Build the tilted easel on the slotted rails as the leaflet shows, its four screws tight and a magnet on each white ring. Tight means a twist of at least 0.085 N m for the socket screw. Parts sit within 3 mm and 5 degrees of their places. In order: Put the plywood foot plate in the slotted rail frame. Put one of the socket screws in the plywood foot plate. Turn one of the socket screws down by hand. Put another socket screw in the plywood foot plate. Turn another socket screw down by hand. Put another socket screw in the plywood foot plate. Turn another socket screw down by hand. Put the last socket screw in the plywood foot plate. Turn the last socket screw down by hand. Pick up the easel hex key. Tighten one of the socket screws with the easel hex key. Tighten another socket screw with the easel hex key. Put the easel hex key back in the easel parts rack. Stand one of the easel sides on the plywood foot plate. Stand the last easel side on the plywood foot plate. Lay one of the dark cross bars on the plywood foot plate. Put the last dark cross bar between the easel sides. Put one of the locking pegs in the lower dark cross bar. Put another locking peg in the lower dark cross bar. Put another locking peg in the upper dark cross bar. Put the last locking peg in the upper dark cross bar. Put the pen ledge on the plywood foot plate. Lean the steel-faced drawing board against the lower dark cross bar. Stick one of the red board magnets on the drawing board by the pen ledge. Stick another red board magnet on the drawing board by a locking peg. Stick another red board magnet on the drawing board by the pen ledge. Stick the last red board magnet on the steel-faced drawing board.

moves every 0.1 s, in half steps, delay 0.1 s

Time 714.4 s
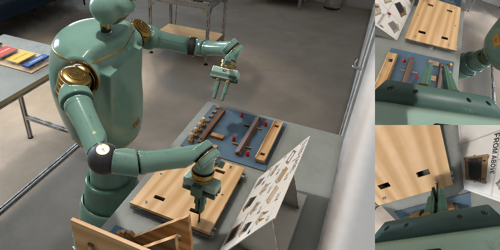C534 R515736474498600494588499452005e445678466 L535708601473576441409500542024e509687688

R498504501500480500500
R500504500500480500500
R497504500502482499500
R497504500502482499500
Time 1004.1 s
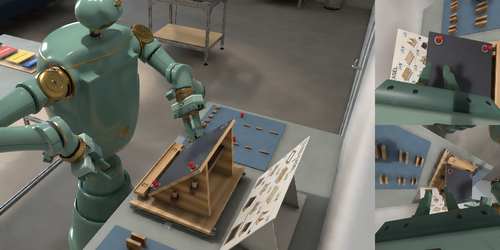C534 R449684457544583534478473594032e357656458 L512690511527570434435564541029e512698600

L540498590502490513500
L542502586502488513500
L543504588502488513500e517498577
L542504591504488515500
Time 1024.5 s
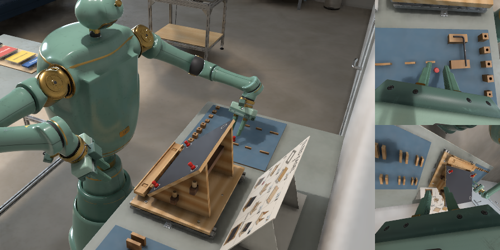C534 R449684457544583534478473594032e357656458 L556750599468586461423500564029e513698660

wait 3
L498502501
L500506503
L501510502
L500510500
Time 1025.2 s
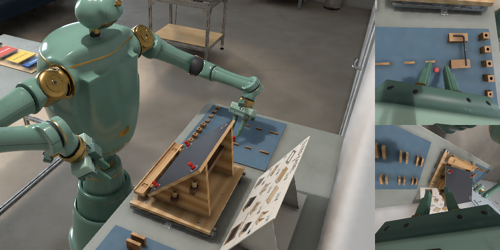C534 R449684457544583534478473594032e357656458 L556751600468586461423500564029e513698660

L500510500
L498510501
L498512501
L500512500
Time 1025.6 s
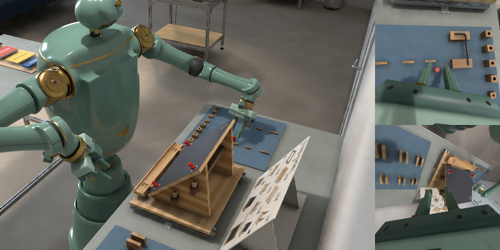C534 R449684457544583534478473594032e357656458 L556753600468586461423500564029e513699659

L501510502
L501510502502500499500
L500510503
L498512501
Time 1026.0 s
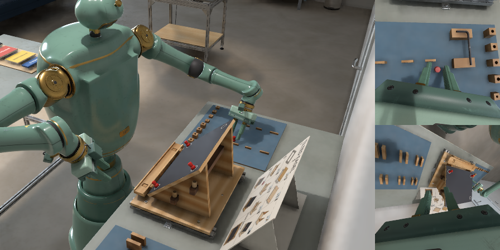C534 R449684457544583534478473594032e357656458 L556756600468586461423500564029e512700659

L500510500
L500504500
hold
hold
hold
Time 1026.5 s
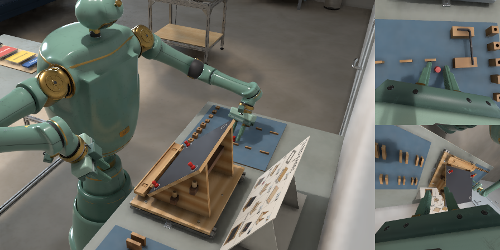C534 R449684457544583534478473594032e357656458 L556757600468587461423500564029e512701658

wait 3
L500500500500500500495
hold
L500498500500500500495
L498498501500500500495
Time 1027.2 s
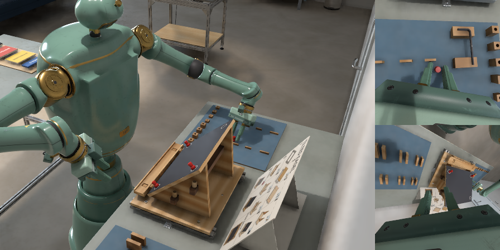C534 R449684457544583534478473594032e357656458 L556757600468587461423500564023e512701658

L498498501500500500495
L500500500500500500495
L500500500500500500495
L500500500500500500495
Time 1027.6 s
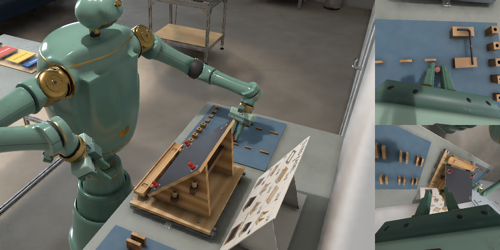C534 R449684457544583534478473594032e357656458 L556757600468587461423500564013e512701658

hold
hold
L498500501500500500496
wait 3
L500484500
L500468500
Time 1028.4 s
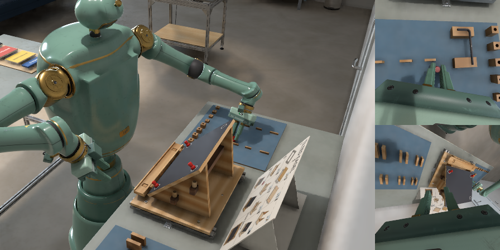C534 R449684457544583534478473594032e357656458 L556757600468587461423500564012e512701658

L500454500
L496446498500502500500
L488432484498506491500
L480422470498512484500
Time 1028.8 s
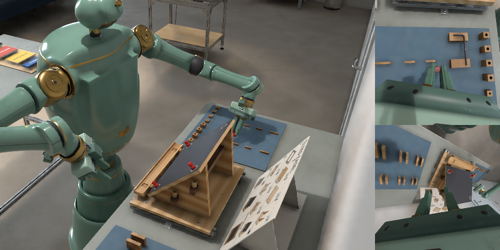C534 R449684457544583534478473594032e357656458 L556748600469587462423500564012e513697661

L475420463497516480500e504484512
L474420462497518480500
L476418461496518478500
L479416461496518478500
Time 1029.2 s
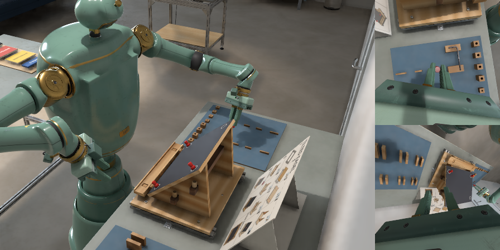C534 R449684457544583534478473594032e357656458 L551732593477590463431512571012e514693664

L477418459496518478500
L476420461497518480500
L473422457497518480500
L471428454496518478500
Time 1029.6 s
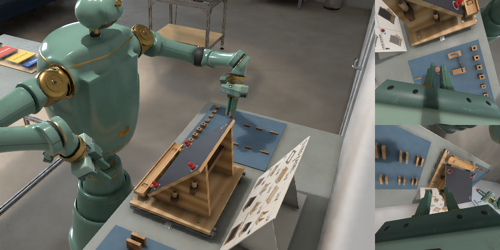C534 R449684457544583534478473594032e357656458 L547714584488592463444524579012e518687663

L469440448495518476500
L468450444495520474500e518496457
L469456441495522474500
L469460441497520472500
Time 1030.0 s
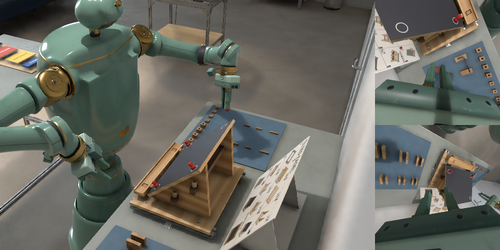C534 R449684457544583534478473594032e357656458 L540701573499592462461535585012e522684656

L467462442497520472500
L468464444495520474500
L478476447496516481500
L489494451498510487500e503512450
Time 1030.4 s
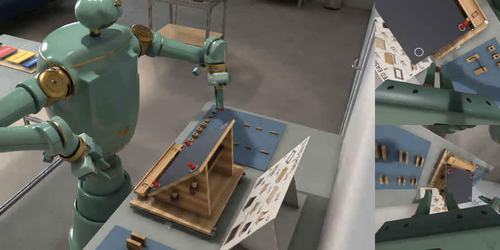C534 R449684457544583534478473594032e357656458 L534693561512590459482543588012e526682645

L497508455
L502516459499502496500
L502518459499502496500
L501518462498502497500
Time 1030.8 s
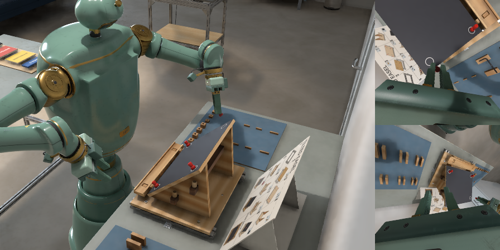C534 R449684457544583534478473594032e357656458 L532694551515589457489545589012e526684635

L502512469499502498500
L500508480499502498500
L498502491
L499500498
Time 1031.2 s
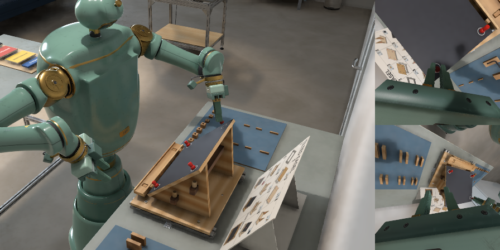C534 R449684457544583534478473594032e357656458 L533697544516589456491545589012e525687629

hold
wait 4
L501500502
L503504500
L504506499
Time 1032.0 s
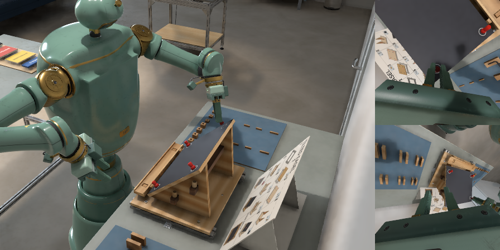C534 R449684457544583534478473594032e357656458 L533697544516588456491546589012e525687629

L505506496
L503504498
hold
hold
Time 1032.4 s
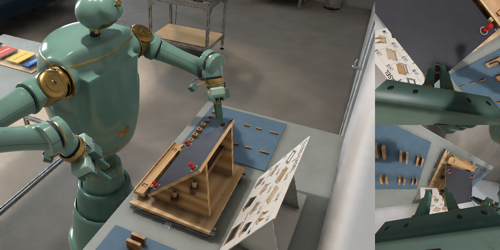C534 R449684457544583534478473594032e357656458 L534699543516588456491545589012e524688628

hold
hold
L500500500
hold
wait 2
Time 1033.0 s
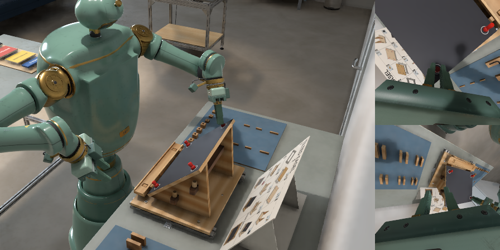C534 R449684457544583534478473594032e357656458 L534699543516588456491545589012e524689628

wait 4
L500500500
hold
L502502499
L502502499
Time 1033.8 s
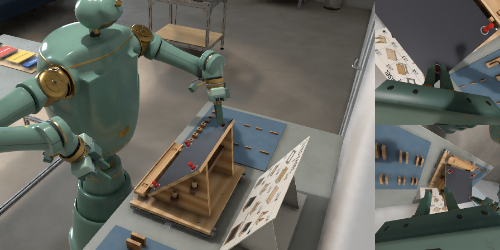C534 R449684457544583534478473594032e357656458 L534699543516588456491546589012e524689628

L500502500
hold
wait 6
L502502499500500500517
hold
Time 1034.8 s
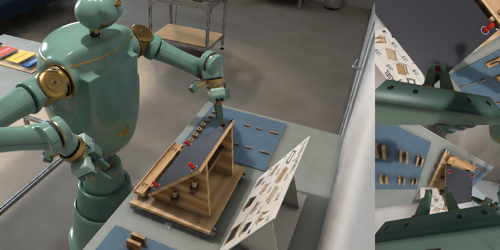C534 R449684457544583534478473594032e357656458 L534699543516588456491546589012e524689628

L500500500
hold
hold
hold
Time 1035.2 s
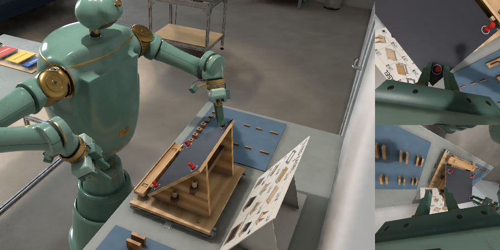C534 R449684457544583534478473594032e357656458 L534699543516588456491546589029e524689628

hold
L492492503
L483482508
L477474512
L475468516e508478507
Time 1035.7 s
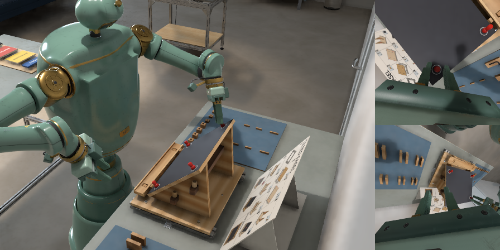C534 R449684457544583534478473594032e357656458 L533698543516588456491546589029e525688629

L481470529500502500500
L492474546500506500500
L504482566500508500500
L512486580501510502500
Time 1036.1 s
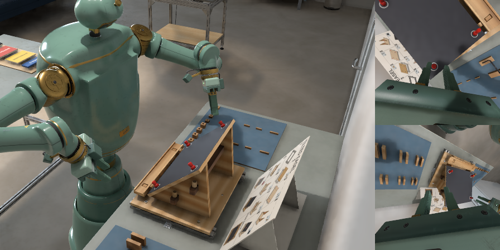C534 R449684457544583534478473594032e357655458 L529692548516588456492546589029e526683634

L516486588501510502500e491494582
L516484588501510502500
L517492587500510500500
L520498587500512500500
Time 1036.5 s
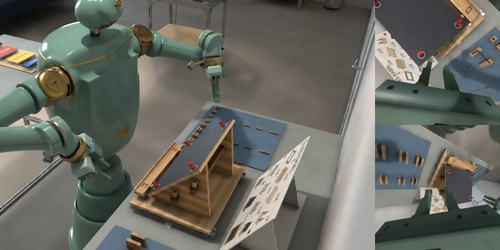C534 R449684457544583534478473594032e357656458 L532689567513588455499546589029e525682651

L523502588503512500500e466500578
L524504589503510500500
L524506589500510500500
L524506589500510500500
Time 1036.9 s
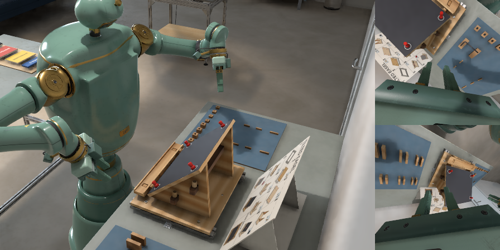C534 R449684457544583534478473594032e356655458 L537689586509588454506546589029e518681668

L527506587501510502500e458492561
L527508580503510500500
L522508563502508499500
L512504543
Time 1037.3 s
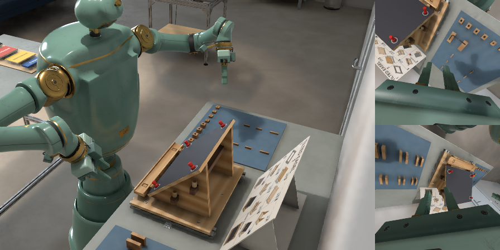C534 R449684457544583534478473594032e357655458 L542690604505588453513546588029e508680682

L505502524
L502500509501500502500
hold
hold
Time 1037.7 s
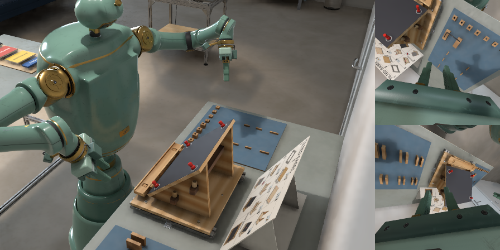C534 R449684457544583534478473594032e357655458 L544691610505588453515546588029e505679686

hold
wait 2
R500500500500500500540 L499500498500500500540
R500500500500500500540 L500500500500500500540
R498500501500500500540 L500498500500500500540
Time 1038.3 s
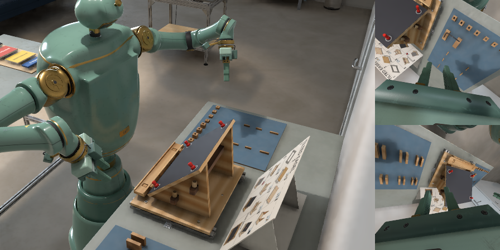C534 R449684457544583534478473594046e357655458 L544691610504588453514546588034e505679686

R498498501500500500538 L500498500500500500540
L498500501500500500536
L498500501
R500500500
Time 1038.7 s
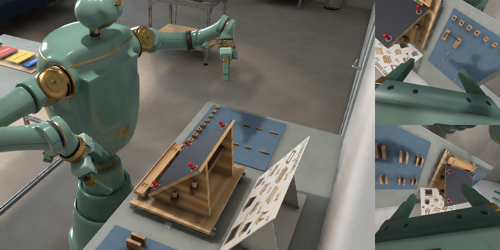C534 R449684457544583534478473594110e357655458 L544691610504588453514546588110e505679686

hold
hold
hold
hold
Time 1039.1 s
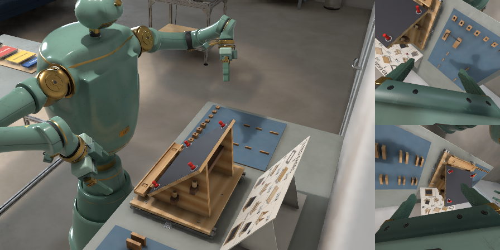C534 R449684457544583534478473594110e357655458 L544691610504588453514546588110e505679686

hold
hold
hold
